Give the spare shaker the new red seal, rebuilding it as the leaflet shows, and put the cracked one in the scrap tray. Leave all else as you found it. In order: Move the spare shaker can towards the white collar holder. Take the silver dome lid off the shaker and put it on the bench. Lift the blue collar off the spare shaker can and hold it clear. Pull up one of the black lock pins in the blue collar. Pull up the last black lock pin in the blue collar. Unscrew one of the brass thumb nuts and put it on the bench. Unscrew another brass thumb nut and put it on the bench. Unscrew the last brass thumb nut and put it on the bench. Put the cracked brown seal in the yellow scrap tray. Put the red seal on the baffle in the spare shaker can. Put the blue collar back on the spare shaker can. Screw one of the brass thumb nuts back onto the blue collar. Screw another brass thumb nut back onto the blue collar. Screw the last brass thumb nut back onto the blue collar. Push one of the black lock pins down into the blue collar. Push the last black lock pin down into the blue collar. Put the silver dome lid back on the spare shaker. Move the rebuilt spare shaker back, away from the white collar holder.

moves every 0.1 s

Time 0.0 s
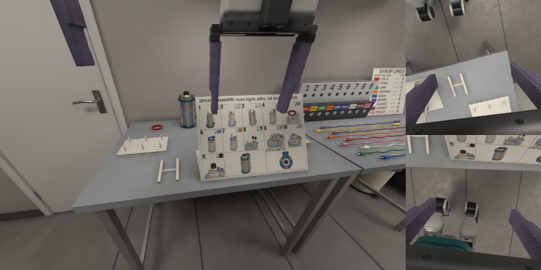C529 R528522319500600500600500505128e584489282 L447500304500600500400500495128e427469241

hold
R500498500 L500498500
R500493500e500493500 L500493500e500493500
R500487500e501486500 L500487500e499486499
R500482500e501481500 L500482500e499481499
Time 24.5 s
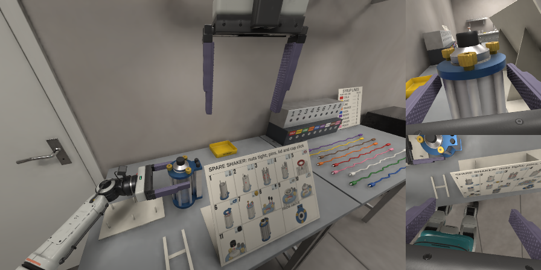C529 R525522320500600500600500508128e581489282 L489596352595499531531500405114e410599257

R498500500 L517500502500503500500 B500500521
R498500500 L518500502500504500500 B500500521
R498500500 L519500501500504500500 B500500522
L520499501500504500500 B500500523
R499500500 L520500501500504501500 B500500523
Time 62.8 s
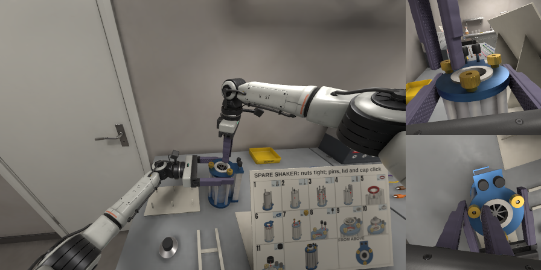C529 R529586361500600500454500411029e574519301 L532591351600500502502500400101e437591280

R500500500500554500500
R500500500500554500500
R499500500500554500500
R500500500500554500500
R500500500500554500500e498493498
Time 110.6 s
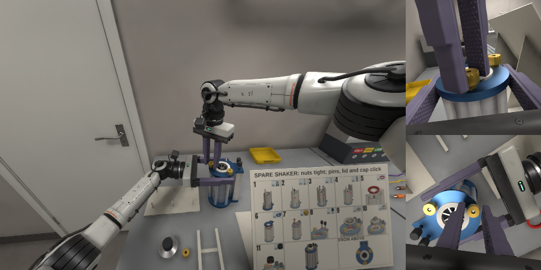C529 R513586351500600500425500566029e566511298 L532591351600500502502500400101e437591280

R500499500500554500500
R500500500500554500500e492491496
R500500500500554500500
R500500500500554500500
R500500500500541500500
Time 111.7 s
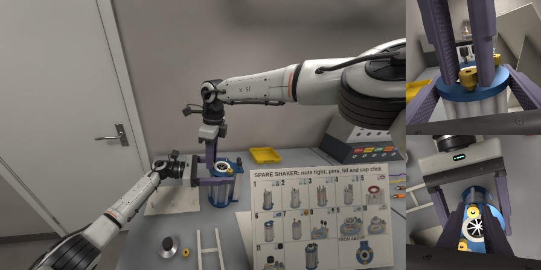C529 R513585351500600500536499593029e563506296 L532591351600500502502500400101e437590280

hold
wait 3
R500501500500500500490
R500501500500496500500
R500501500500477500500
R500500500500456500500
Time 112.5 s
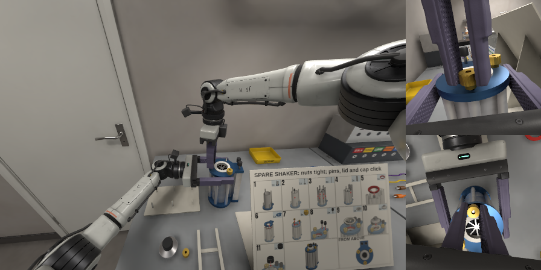C529 R513585351500600500521500598020e563506296 L532591351600500502502500400101e437590280

R501500500500447500500
R500500500500446500500
R500500500500446500500
R500500500500446500500
R500500500500446499500
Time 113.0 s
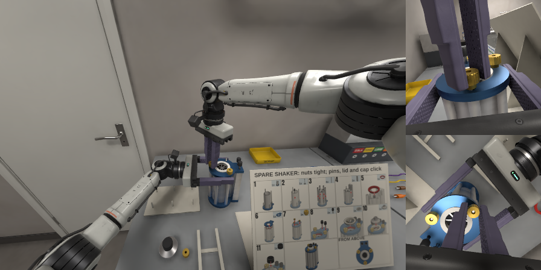C529 R513585351500600500426500568020e566511298 L532591351600500502502500400101e437590280

R500500500500446499500e502505502
R500500500500446500500
R500500500500446500500
R500500500500446500500
R500500500500446500500
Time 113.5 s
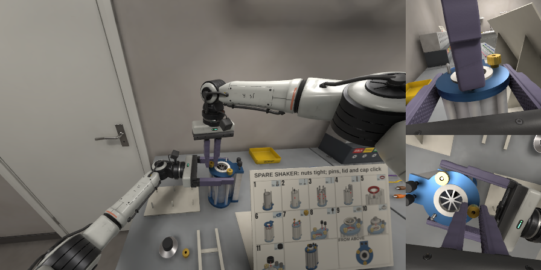C529 R513585351500600501404500471020e568515300 L532591351600500502502500400101e437591280

R500500500500446499500
R500500500500446499500e500503501
R500500500500446500500
R500500500500446500500
R500500500500446499500
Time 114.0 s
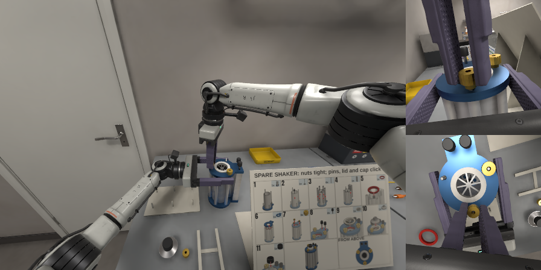C529 R513586351500600500477500403020e569518301 L532591351600500502502500400101e437591280

R500500500500446499500
R500500500500446500500
R500500500500446500500
R500500500500446500500
R500500500500446500500e500501500
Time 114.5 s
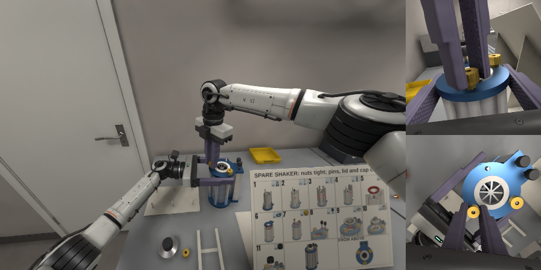C529 R513586351500600500573500431020e570521302 L532591351600500502502500400101e437591280

R500500500500446500500
R500500500500446499500
R500500500500446499500
R500500500500449500514
R500500500500469500509
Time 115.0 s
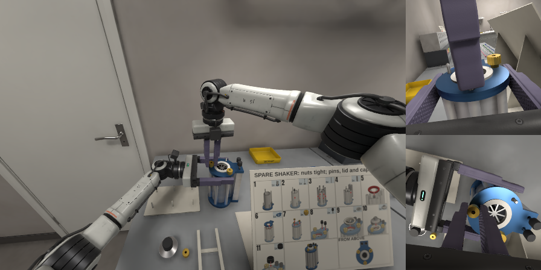C529 R513585351500600500597500526020e570523302 L532591351600500502502500400101e437590280

R500500500500490500500
hold
R500500500500500500500
hold
R500500500500504500500
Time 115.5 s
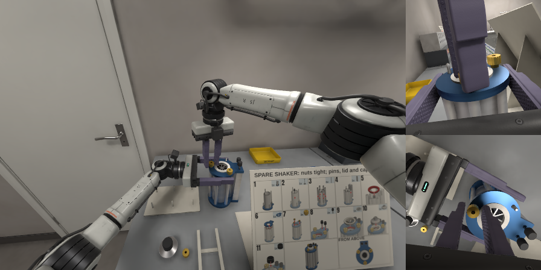C529 R513585351500600500594500534029e570523302 L532591351600500502502500400101e437591280

R500500500500523500500
R500500500500544500500
R500500500500553500500
R500500500500554500500e499493498
R500500500500554500500
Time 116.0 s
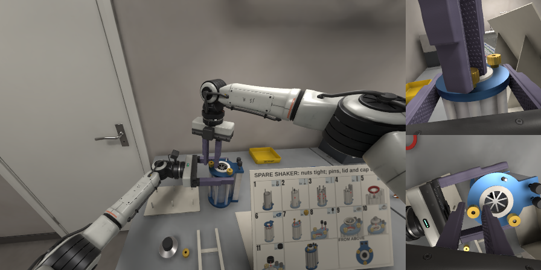C529 R513585351500600500587500450029e570521302 L532591351600500502502500400101e437591280

R500500500500554500500
R500500500500554501500
R500500500500554501500
R501500500500554500500
R500500500500554500500
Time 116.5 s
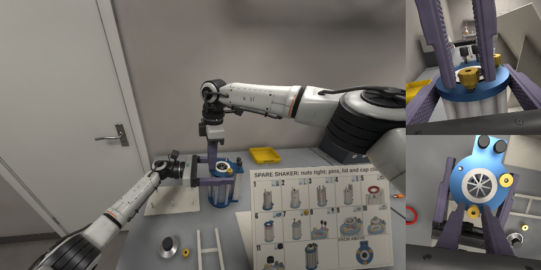C529 R513585351500600500501500400029e569519301 L532591351600500502502500400101e437590280

R500499500500554500500e498492498
R500500500500554500500
R500500500501554500500
R500500500500554500500
R500500500500554500500
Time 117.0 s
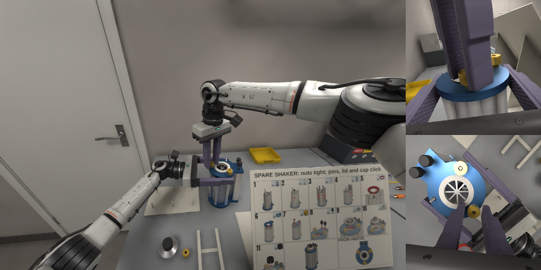C529 R513586351500600500414500449029e568516300 L532591351600500502502500400101e437591280

R500500500500554500500
R500500500500554500500e498492496
R500500500501554501500
R500500500501554500500
R500499500500554500500
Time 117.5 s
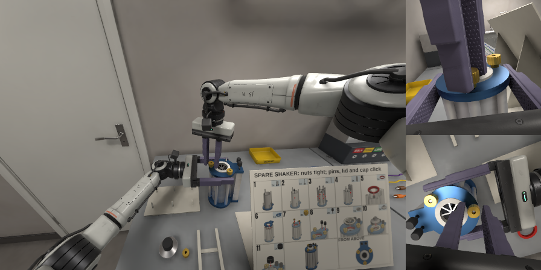C529 R513585351500600501413500549029e567512299 L532591351600500502502500400101e437591280

R500500500500554500500
R500500500500554500500
R500500500500554501500e494490496
R500500500500554501500
R500500500500554500500
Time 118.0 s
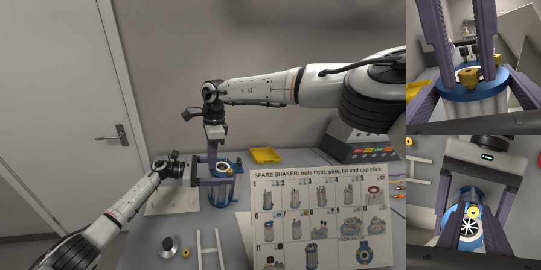C529 R513585351500600501498499600029e564507297 L532591351600500502502500400101e437591280

R500500500500550500500
R500499500500531500500
hold
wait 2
R500501500500500500484
hold
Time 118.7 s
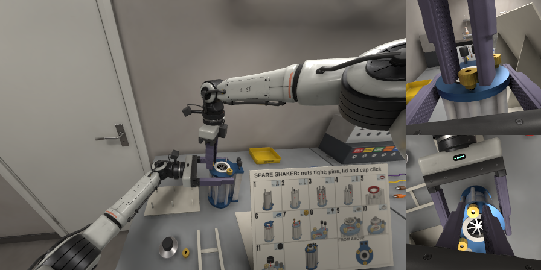C529 R513585351500600501536499593029e563506296 L532591351600500502502500400101e437591280

hold
hold
hold
hold
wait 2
R500500501500487500490
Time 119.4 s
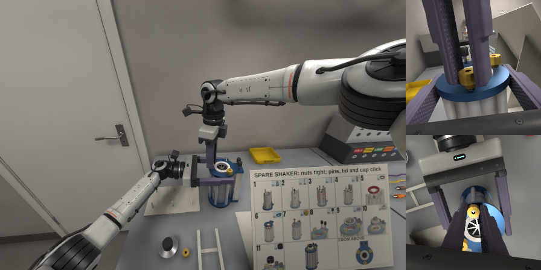C529 R513585351500600501536499593020e563506296 L532591351600500502502500400101e437591280

R500500500500465500500
R500500500500451500500
R500500500500447500500
R500500500500446500500
R500500500500446499500
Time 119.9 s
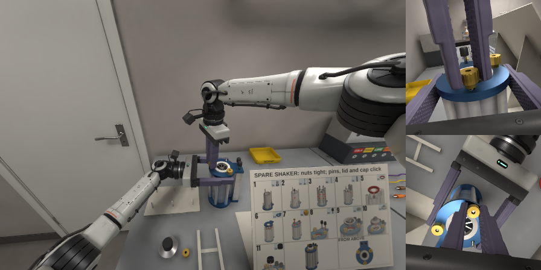C529 R513585351500600501451499587020e566510298 L532591351600500502502500400101e437591280

R500500500500446499500
R500500500500446500500
R500500500500446500500
R500500500500446499500
R500500500500446499500e500504502
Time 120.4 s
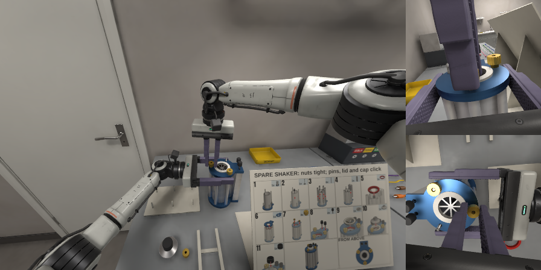C529 R513585351500600501400500502020e568514300 L532591351600500502502500400101e437591280

R500500500500446500500
R500500500500446500500
R500500500500446499500
R500500500500446499500
R500500500500446499500
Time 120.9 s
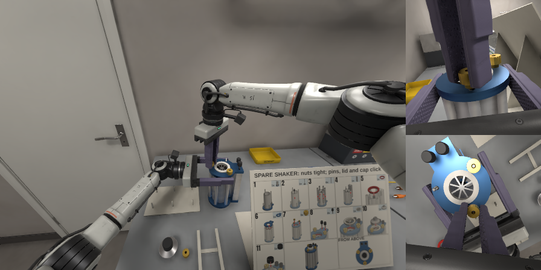C529 R513586351500600500448500415020e569517301 L532591351600500502502500400101e437591280

R501500500500446500500
R501500500500445500500e500502501
R500500501500445499500
R500500501500446499500
R500500500500446500500
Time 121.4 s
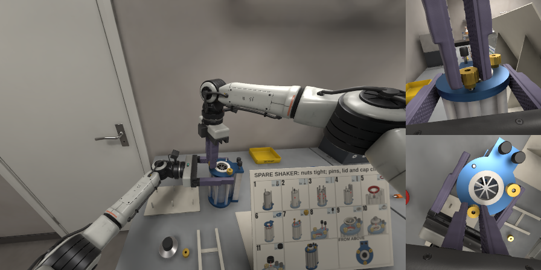C529 R513585351500600500548500412020e569519301 L532591351600500502502500400101e437590280

R501500500500446500500
R500500500500446500500
R500500500500446500500
R500500500500446500500
R500500500500446500500
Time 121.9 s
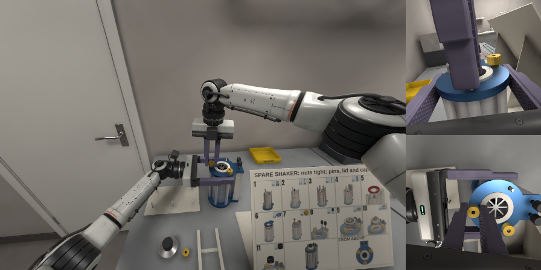C529 R513585351500600500600500498020e570522302 L532591351600500502502500400101e437591280

R500498500500459499500
R500496500500481499500
R500496500501495500500
R500497500
hold
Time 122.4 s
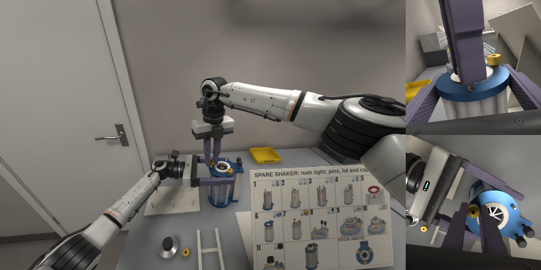C529 R513584351500600501594500535020e570523302 L532591351600500502502500400101e437591280

R500500500
hold
R501498499
R502494497
R504488489499498500500e508489497
R508482476498496499500
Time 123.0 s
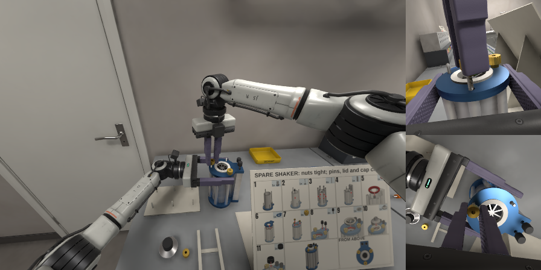C529 R514581349500600500593500536020e572520301 L532591351600500502502500400101e437591280

R507483463499494500500
R501491451499492500500
R493501445499491500500
R483512446499490500500
R476522450499490500500
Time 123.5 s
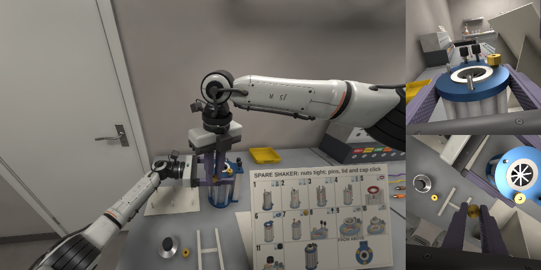C529 R512579323500600501586499550020e583517299 L532591351600500502502500400101e437591280

R472530454499491500500e485506505
R470536459499491500500e477510507
R469540464499490500500e474515508
R468542468499490501500e470519508
R469545471499491501500e467520506
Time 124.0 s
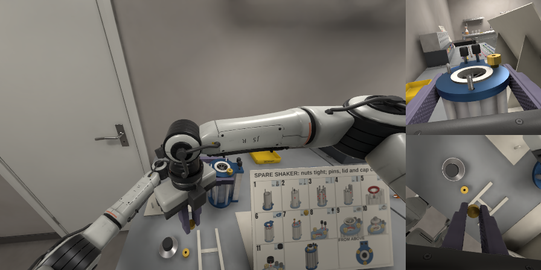C529 R496599301501600500576499565020e570523302 L532591351600500502502500400101e437591280

R470546474500491501500e466522504
R471547477500491501500
R475543481500492501500
R481537486500494501500
R488528492500496501500
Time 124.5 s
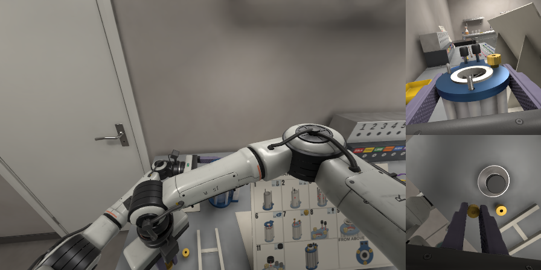C529 R482623289501600499565500576020e553536303 L532591351600500502502500400101e437591280

R495520496
R499513499
R500508500
R500505500
hold
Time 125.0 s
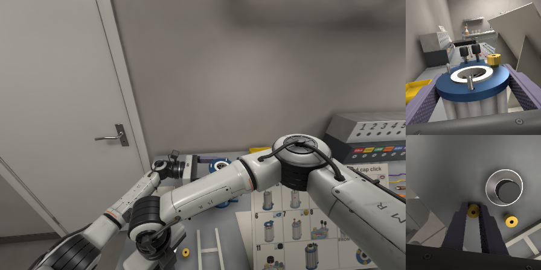C529 R480631288500600499564500577020e550540303 L532591351600500502502500400101e437591280

hold
R500500500500500500515
R500500500500500500513
hold
hold
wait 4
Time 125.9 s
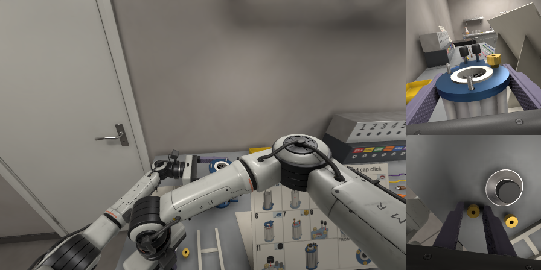C529 R480631288500600499564500577033e550540303 L532591351600500502502500400101e437591280

R501495500
R502487501
R504475505
R508464510500500500503
R514454516
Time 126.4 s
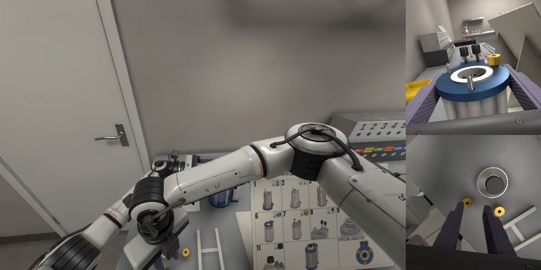C529 R483617291500600500564500577033e554535303 L532591351600500502502500400101e437591280

R519449520500502500500
R521449522500508500500
R522452523500515499496
R520461522500527499500e520475494
R517470519500539499494
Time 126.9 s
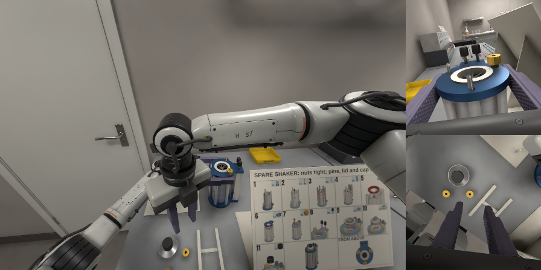C529 R494592304500600500585500552034e569521302 L532591351600500502502500400101e437591280

R514479515500548499504
R511485512500552500500
R510488512500553500500
R510489511500554500500e507484493
R510490511500554500500e506484493
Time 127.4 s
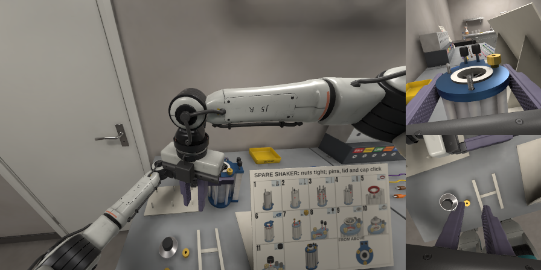C529 R500584310500600500589500455030e574512298 L532591351600500502502500400101e437591280

R511490512500554500500e507486493
R511491512500554500500e507487493
R511491512500554500500e506487493
R511492512500554500500e506487492
R511493512500554500500e505487492
